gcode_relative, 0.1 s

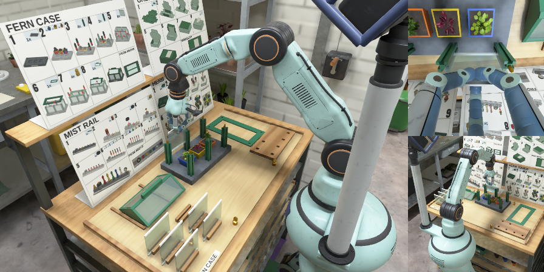R 587 34 169, 6 1 -100, 57 82 4, 1, tips 0 -9 145, 6 2 145, -10 5 146. Base. Camera -25 793 810, 44 -69 -57, -84 -54 0

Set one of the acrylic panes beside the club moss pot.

G91 G1 X0.0 Y0.4 Z-10.6 A0.0 B0.0 C0.0 S0.0
